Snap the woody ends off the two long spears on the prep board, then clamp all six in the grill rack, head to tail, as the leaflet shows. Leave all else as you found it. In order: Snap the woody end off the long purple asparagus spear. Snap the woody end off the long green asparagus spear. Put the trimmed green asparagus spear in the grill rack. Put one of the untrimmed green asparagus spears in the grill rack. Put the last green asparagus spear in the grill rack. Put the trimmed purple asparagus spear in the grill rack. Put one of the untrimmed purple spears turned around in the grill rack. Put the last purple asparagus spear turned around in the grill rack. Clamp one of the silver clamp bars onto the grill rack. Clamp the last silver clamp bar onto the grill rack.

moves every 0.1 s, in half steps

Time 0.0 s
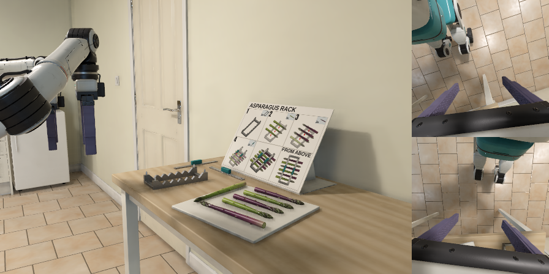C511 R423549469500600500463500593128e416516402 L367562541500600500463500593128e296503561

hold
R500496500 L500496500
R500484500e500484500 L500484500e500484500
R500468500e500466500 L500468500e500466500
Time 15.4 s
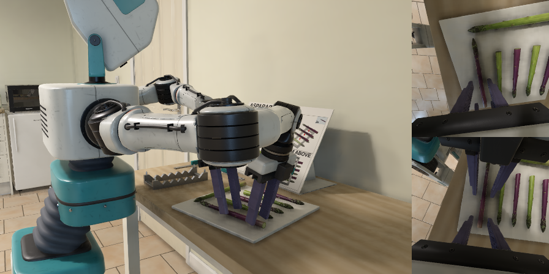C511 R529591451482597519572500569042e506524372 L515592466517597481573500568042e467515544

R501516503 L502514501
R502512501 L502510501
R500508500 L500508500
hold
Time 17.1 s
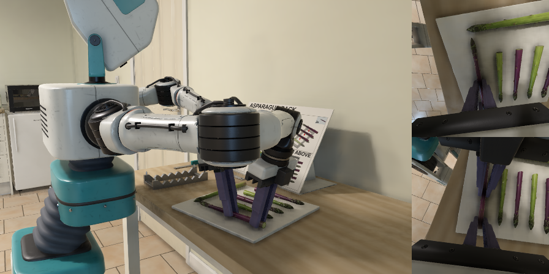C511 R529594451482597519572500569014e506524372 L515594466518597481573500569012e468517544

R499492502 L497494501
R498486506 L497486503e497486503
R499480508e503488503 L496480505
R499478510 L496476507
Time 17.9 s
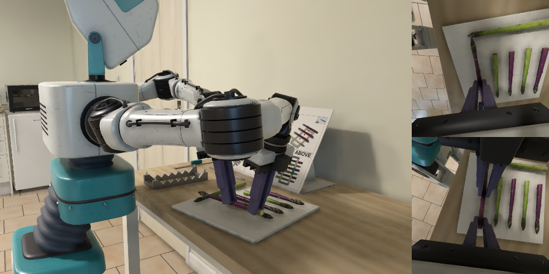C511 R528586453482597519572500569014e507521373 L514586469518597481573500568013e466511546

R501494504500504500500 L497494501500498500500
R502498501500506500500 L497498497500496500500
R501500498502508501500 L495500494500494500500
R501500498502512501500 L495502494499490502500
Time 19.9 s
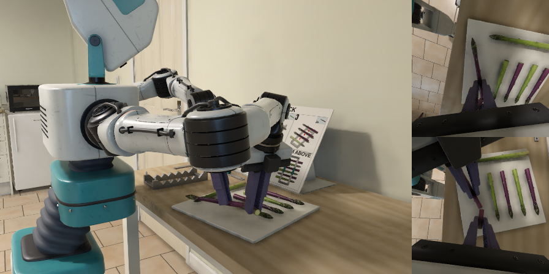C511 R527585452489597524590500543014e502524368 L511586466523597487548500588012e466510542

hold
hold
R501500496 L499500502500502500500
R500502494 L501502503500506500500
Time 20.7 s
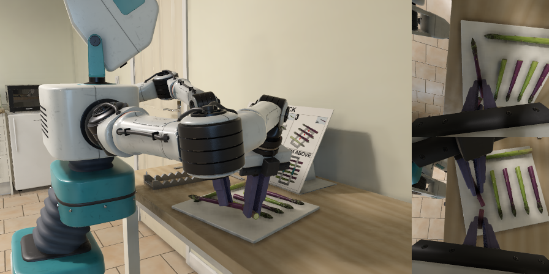C511 R525587449489597524590500543014e500526366 L511587467521597485556501583012e466511544

R495506488 L504506501500512500500
R497506491 L502508501500510500500
R498508493 L504508501500510500500
R497510495 L506510502500510500500
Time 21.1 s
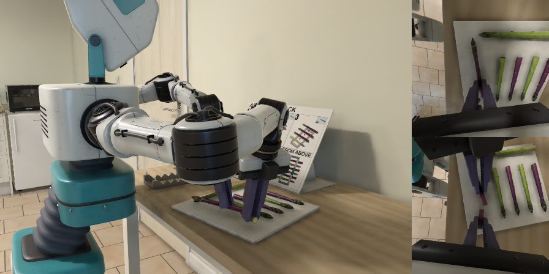C511 R525589447489597524590500543014e498527365 L512589467520597483563501578012e467513545

R497512495 L506512500500510500500
R497512495 L507512498500510500500
R497512495 L506512495500510500500
R497512497 L506512495500510500500
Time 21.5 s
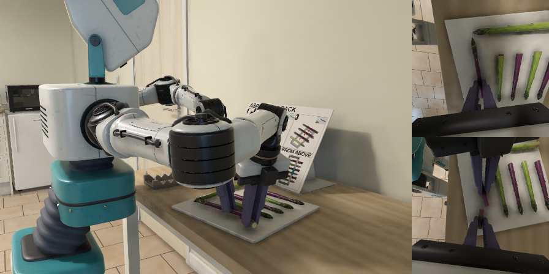C511 R524591446489597524590500543014e497528364 L514592467518597482569501572012e467516545

R499512497 L505512497501508498500
R501510498 L505512497501508498500
R501506498 L503508497500506500500
R501504498 L503504499
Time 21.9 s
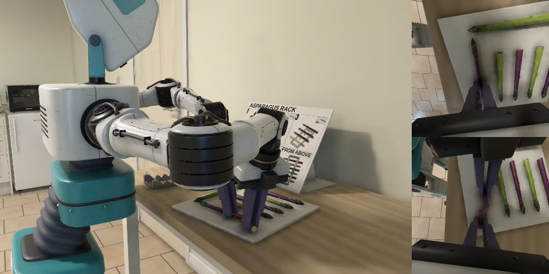C511 R524593446489597524590500543014e496529363 L515594466517597481573500569012e468518544

hold
hold
hold
R500500500500500500520 L502502501500502500522
hold
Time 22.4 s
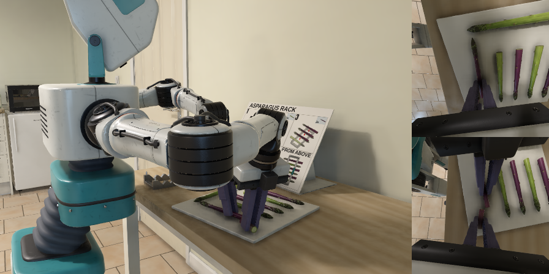C511 R524593446489597524590500543018e496529363 L515594466517597481573501568012e468518544

L500502500
hold
hold
hold
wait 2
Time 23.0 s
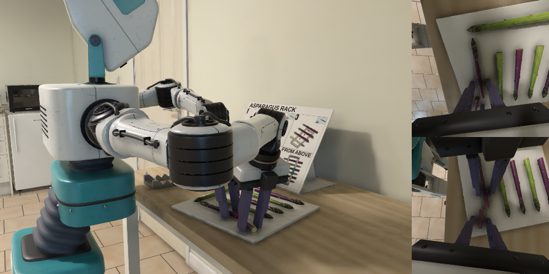C511 R524593446489597524590500543034e496529363 L515594466517597481573501568034e468518544

R500490500500500500505 L500490500
R498480499 L501478498500498500505
R500474500 L501472498
R500470500500500500506 L501468498500500500506
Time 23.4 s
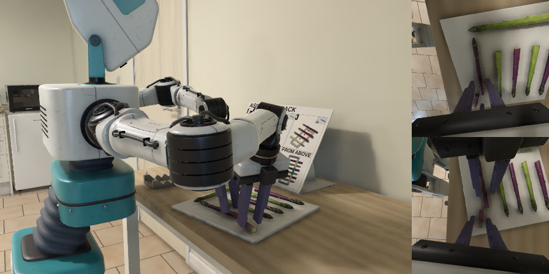C511 R524590445489597524590500543039e496529363 L515590466517597481573500569034e467517544

R499472502 L500472500
R499476502 L501476503
R499484502500502500500 L503482505500502500500
R499490504500504500500 L501488511500506500500
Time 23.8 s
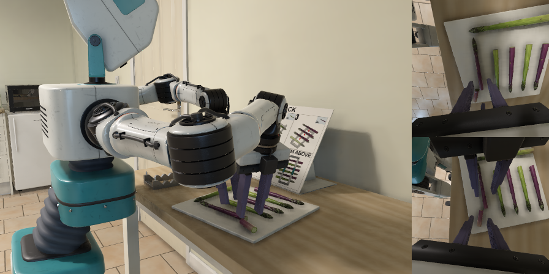C511 R524584446489597524591499542040e496528364 L515584466517597481573500568040e467514544

R497492510500508500500 L500492521500512500500
R496492513500512500500 L501494530500516500500
R496492518500516500500 L501496536500518500500
R495492522500518500500 L501496542501522503500
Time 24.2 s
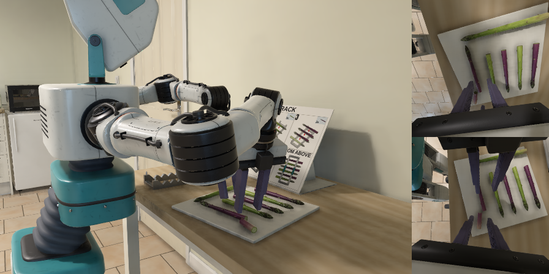C511 R523583449492597525594500534040e498527364 L515583472515597479580500560040e466515550

R493494527500520500500 L501496549501526503500
R495496530500524500500 L503496551502528501500e490502537
R495496530499526502500 L502494553502530501500
R492496531500524500500 L504494554502532501500
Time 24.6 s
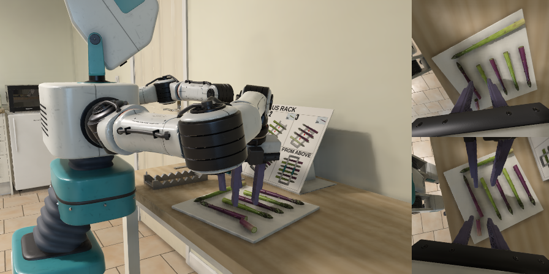C511 R522581455496597525599500517040e501524367 L516582484509597478591501541040e464516558

R492496533502526501500 L505496556502534501500
R491496535502526501500 L505496556502534501500
R491498535500526500500 L505498552502532501500
R491498535500526500500 L508500549502532501500
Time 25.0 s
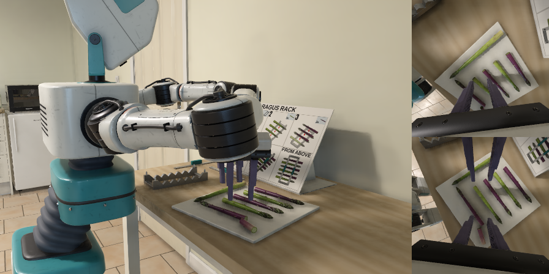C511 R520581462501597526600500497040e505521372 L517581496503597477599501516040e462519564

R491498535500524500500 L509500545502530501500
R490498537500522500500e522474530 L508500540503528499500
R488500536502522501500 L507502536503528499500e497498501
R490502539502522501500 L508502534502528501500
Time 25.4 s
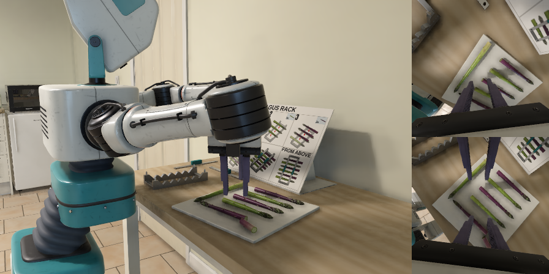C511 R517580471505597525598500479040e510516378 L519581505498597478600500493040e461521566

R489504543500522500500 L509502532502528501500
R489506549500524500500 L509506530503530499500
R487508553500526500500 L511508533503532499500
R487508555500526500500e532466571 L512508533503534499500
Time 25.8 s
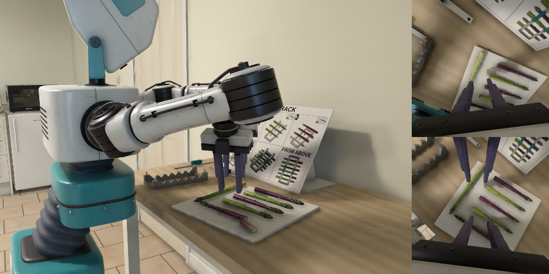C511 R515582481510597523592500461040e517510391 L521582512493598480595501470040e461522565

R484510556502526501500 L512508533503534499500
R486510558503526499500 L512510533503532499500
R484508556501526498500 L512512529503530499500
R485506554500524500500 L512510527503528499500
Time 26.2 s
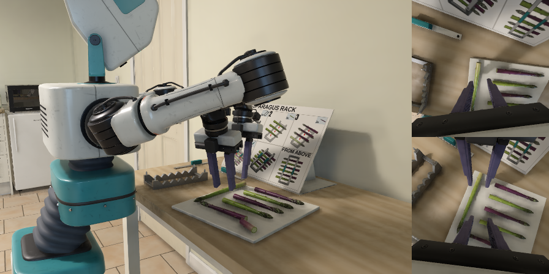C511 R511584494515597521582499443040e523504409 L523584519489598484585501447040e463523563

R487506548502522501500e505482569 L511508525503526499500
R488508544502520501500 L510508522501524498500
R490506537502516501500 L508508519501522498500
R492504531500512500500 L507506517501516498500
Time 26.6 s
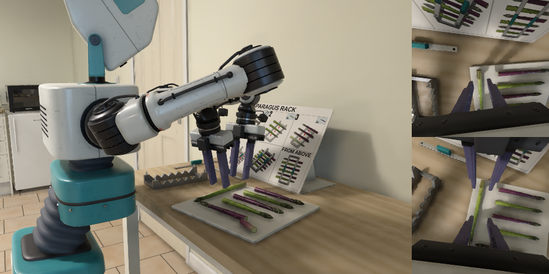C511 R509585504518597518573500431040e524501424 L526586524487598487573500432040e464524560

R493504521500508500500 L505504510503510499500
R494504513502506501500 L502502507502508501500
R498502506 L501502503500504500500
hold
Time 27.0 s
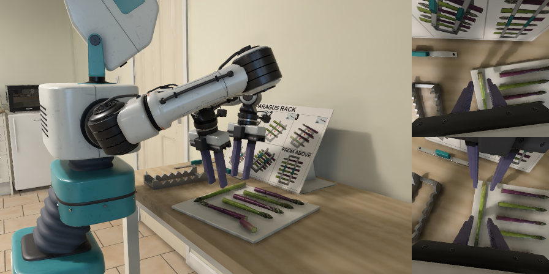C511 R507586507518597518569500428040e524501429 L526587526486598488569501427040e464524559

hold
hold
R500502500 L500504500
R500506500 L500508500
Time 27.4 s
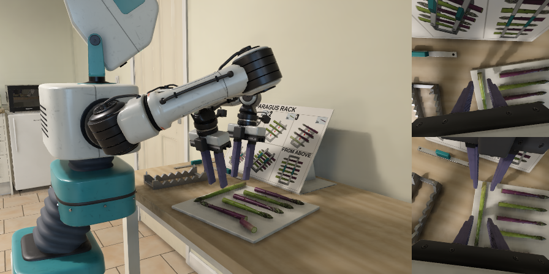C511 R507587507518597518569500428040e524501428 L526587526487598488569500428040e464524560

R500512500 L500512500
R499516502 L500514500
R499518502 L500518500
R500516500 L502518501
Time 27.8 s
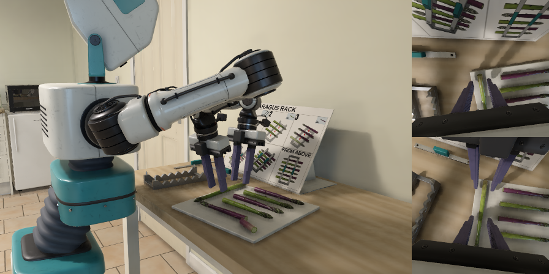C511 R507590507518597518569500428040e524502430 L526591526487598488569501428040e464526560

R500514500 L502516501
R500514500 L500514500
R500512500 L500512500
R500508500 L502508501
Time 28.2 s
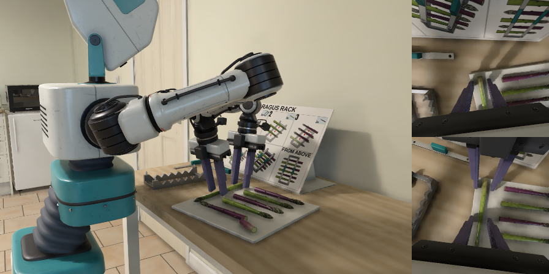C511 R507593507518597518569500428040e525504430 L527594526487598488569500428040e464528560

hold
L500500500
R500500500500500500460 L500500500500500500460
hold
hold
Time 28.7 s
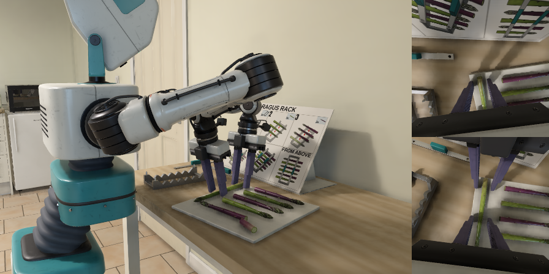C511 R507593507518597518569500428032e525504430 L527594526487598488569500428040e464528560

hold
hold
hold
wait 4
L497500501
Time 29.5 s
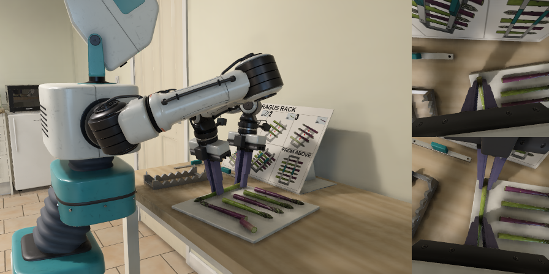C511 R507593507518597518569501428011e525504430 L527594526487598488569500428014e464528560

hold
L498500499
hold
hold
R499494497 L496494499
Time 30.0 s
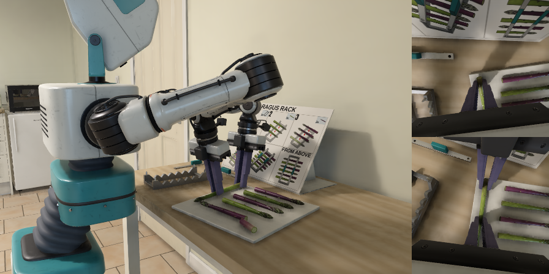C511 R507593507518597518570501428011e525504430 L527594526487598488569500428014e464528560

R497488497 L492488498
R495482494 L491482495
R495480494 L492480493
R495480494e492482498 L492480493
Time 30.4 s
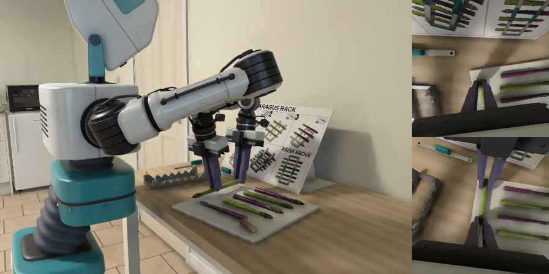C511 R506589506518597518570501428011e525503429 L525590525487598488569500428014e464527561

R495480494 L492480493e497482503
R498484493 L494484494
R500490494 L495490494
R502496494499498497500 L497496497500502500500
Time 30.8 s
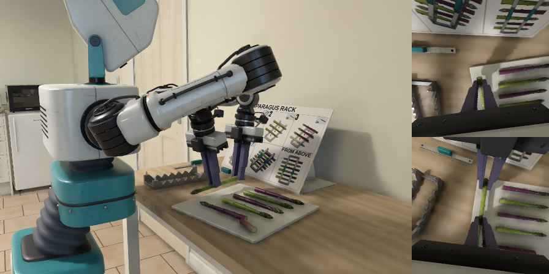C511 R505586505518597518570501428011e523500427 L524587524487598488569500428014e463524561

R504498495499496497500 L498498499500504500500
R506498494500492500500 L500500500500506500500
R508500494500488500500 L500500500501508503500
R509500492500486500500 L500500500501510503500
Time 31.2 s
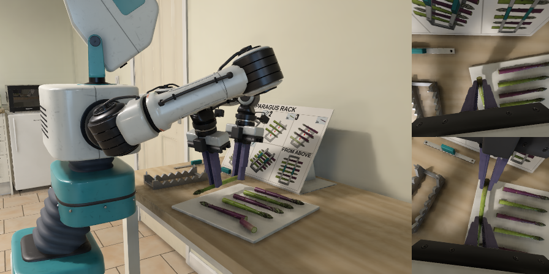C511 R506586504517597520575500434011e524501425 L524587524486598488567501426014e464524561

R507500492499486497500 L500500500500512500500
R506500495501486498500 L503500499500508500500
R506500495500486500500 L503500499500506500500
R506500494500488500500 L503500497500506500500
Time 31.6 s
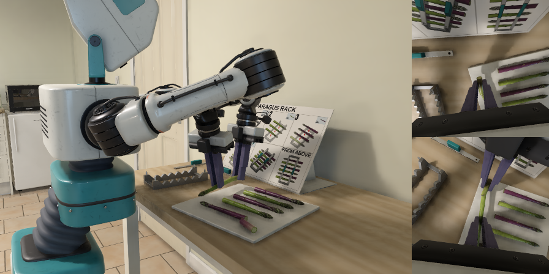C511 R508586502515597521582500442011e524502421 L525587523485598489562501421014e464524559

R506500495500488500500 L503500497500506500500
R506500495500488500500 L501500498500506500500
R506500495500488500500 L500500500500506500500
R506500495500488500500 L503500499500506500500
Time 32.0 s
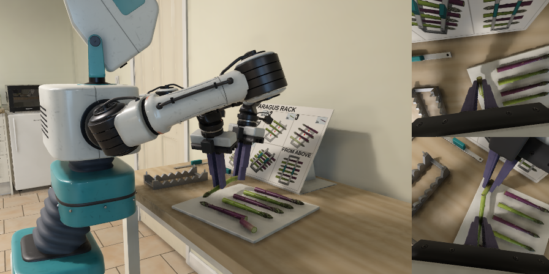C511 R509586501513597523587500450011e524504417 L525587523485598490558501419014e465524558

R506500495500486500500 L503500499500508500500
R508500494500486500500 L501500498500508500500
R508500494500486500500 L501500498500506500500
R508500496500490500500 L501500498500506500500
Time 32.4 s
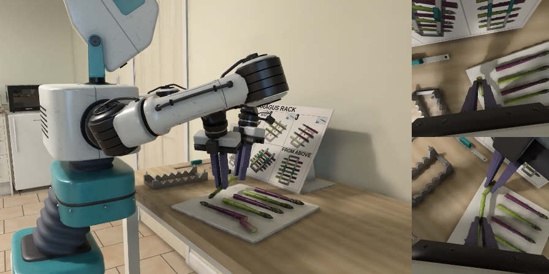C511 R510586500511597524592500460011e524506414 L525587523484598491554501416014e465524556

R505500497500492500500e499496496
hold
hold
hold
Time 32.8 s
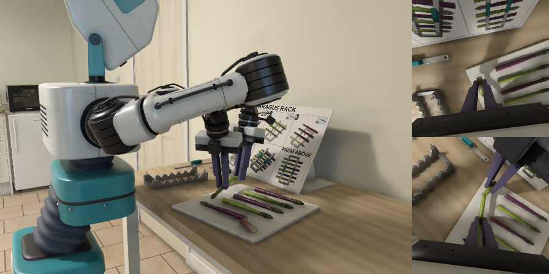C511 R511586500510597524593500462011e524505413 L525587522484598491553501415014e466524556

hold
R497498497500498500500 L500502500
R495498496500496500500 L500504500
R495496494500494500500 L500506500
R494496492500492500500 L500508500
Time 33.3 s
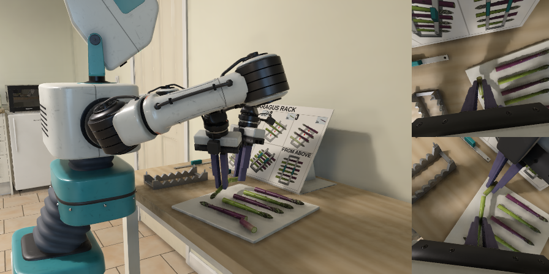C511 R510586499509597524594500465011e524505412 L525588522484598491553501415014e466524556

R492496491500492500500 L500510500
R492494491500490500500 L500510500
R492494491500488500500 L497510501
R491494489499490502500 L497508501
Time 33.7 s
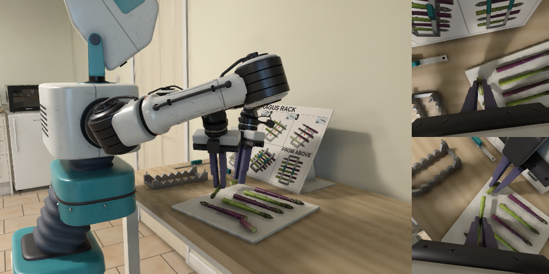C511 R508585497508596525596500472011e523506409 L525590523484598491553501415014e465525556

R491492489499490502500 L498508499
R493492489500490500500 L498508499
R493494489500490500500 L498510499
R492496491500490500500 L496510499
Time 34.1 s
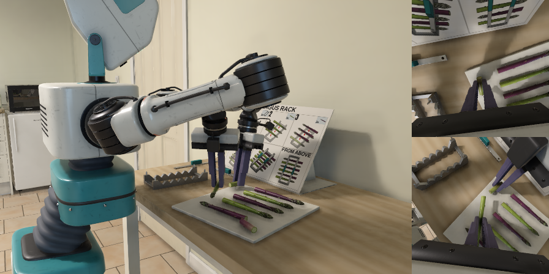C511 R507583495505597526598500480011e523506406 L525592523484598491553501415014e465527557

R494496494500492500500 L497510497
R495496494500494500500 L499508497
R497498495500496500500 L498506499
R499498497500496500500
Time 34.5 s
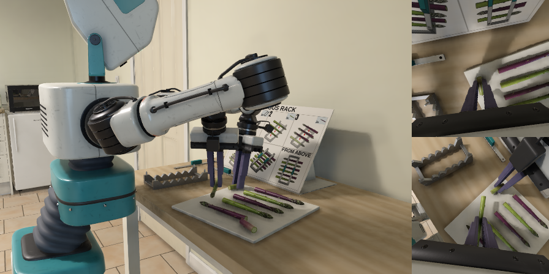C511 R506582493504596526599500485011e522506404 L524594522484598491553501415014e465528558

hold
L500500500
hold
hold
L500500500500500500520
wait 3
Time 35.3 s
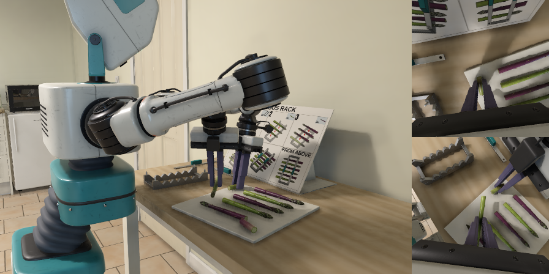C511 R506582493504597526599500486011e522506404 L524594522484598491553501415018e465528558

hold
hold
hold
hold
R497498501500498500500 L500488500
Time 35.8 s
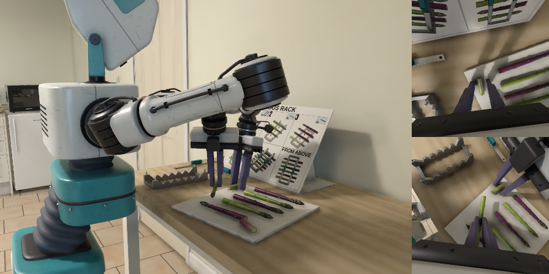C511 R505582493504597526599500486011e522506404 L524594522484598491553501415034e465528558

R496496501500496500500 L500474500
R493494502500494500500 L501464498
R493492502500494500500 L501462498
R492494504500492500500 L501464498
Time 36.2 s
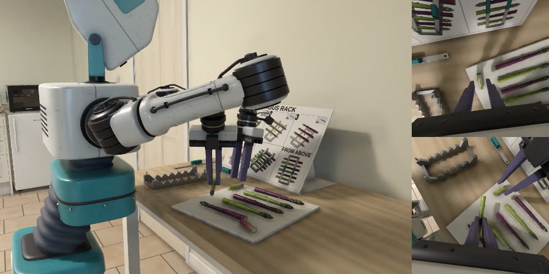C511 R504581494503596526600500490011e522506404 L524586522484598491553501415034e465524557

R491494503500490500500 L500468500
R488494505500490500500 L499478504
R487494507500490500500 L495484509
R486496510500490500500 L490488520501500498500
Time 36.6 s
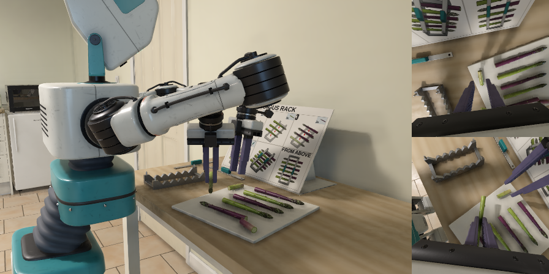C511 R501579495501597526600500498011e522505406 L523581523484598491552501415034e465522558

R484498512500490500500 L486490529e484488537
R478498516500488500500 L482490536501500498500
R472496521500486500500 L480488542
R469496526500484500500 L478490550501500498500
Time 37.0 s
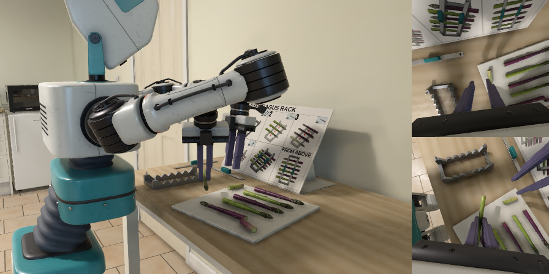C511 R496579499498597526600500508011e524504411 L520579532486599492553500415034e461520567

R467496531500484500500 L474490557503500499505
R464498535499484502500e500488546 L472492562503498499500
R461498536501484503500 L471494566501498496500e460492552
R460498540502482501500 L469494570501500496500
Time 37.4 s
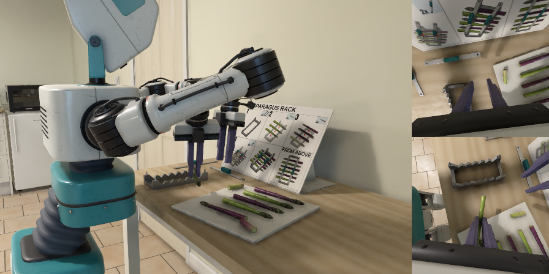C511 R488578507494597525598500521011e524502421 L513577546489599493553500415039e452519579

R458496541500482500500 L466490573503500499500
R458498541500484500500e498486565 L466490575503500499500
R458498541502484501500 L463490576503500497500
R459498542502484501500 L463492578503498497500
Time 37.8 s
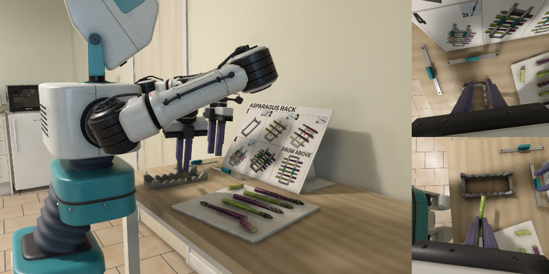C511 R478578516491597524594500534011e523500435 L505575563492600495554500416039e441517590

R459498542500486500500 L463494578503498499503
R462498540500488500500 L464492579503500499500
R463500537502488501500 L466492581503500497500
R464500533502490501500 L466494580503498497500e447498529
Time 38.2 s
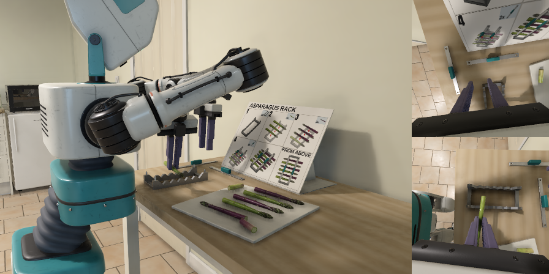C511 R470578525489597523590500543011e521500447 L497573581494600497554500416042e430518599

R468500530500492500500 L468498576501498496497
R471502531500494500500 L467498571501500496500
R473506533502494501500 L466498567503500497500
R472512535502494501500 L470496562
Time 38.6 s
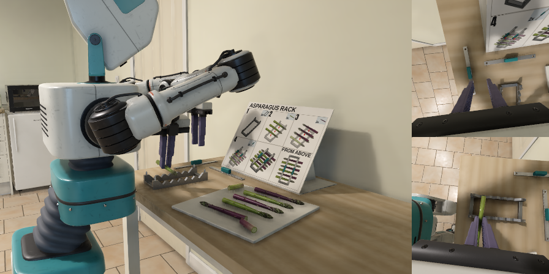C511 R463579532488597523588500547011e517501457 L490573597497600498555500416039e418519604

R472518535 L474496557503500499500
R474520536500496500500 L475498553e470496509
R475520534 L477498547503498499500
R476520528502496501500 L483498539
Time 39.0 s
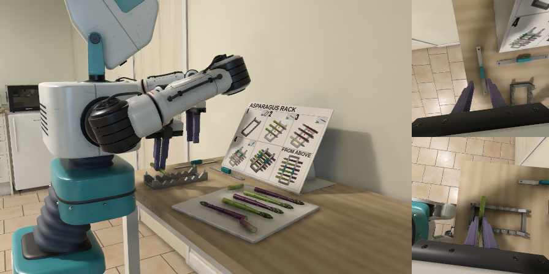C511 R457583539487597522587500550011e513503467 L484572608499600499555500417039e412519606

R481518521 L486500529503500499500
R489512515 L491500520
R493508510501498498500 L494500513
R496504505 L498500508
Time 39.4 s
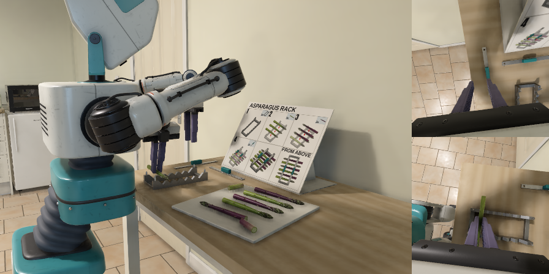C511 R455586542487597522586500551011e511505471 L483572612499600500555501417039e409519607

R499502502500500500500 L499500502
hold
hold
R500502500
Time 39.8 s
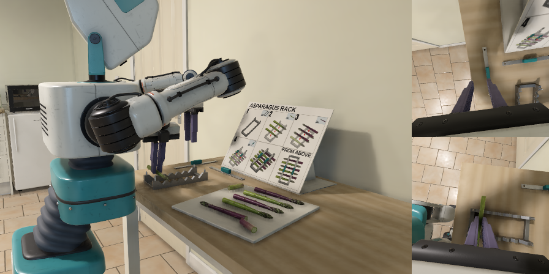C511 R455586543487597522586500551011e511505471 L483572612499600500555501417039e409519607

R500508500
R500512500
R499512502
R501514503
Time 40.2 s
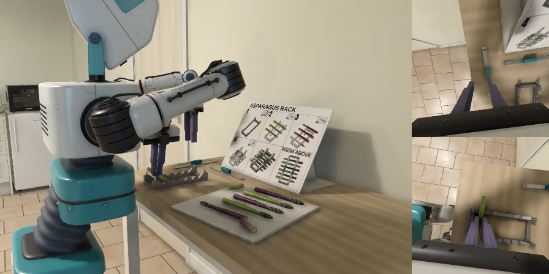C511 R455588543487597522586500551011e511506472 L483572612499600500555501417039e409519607

R502516501
R502512501
R499506502
R499502502
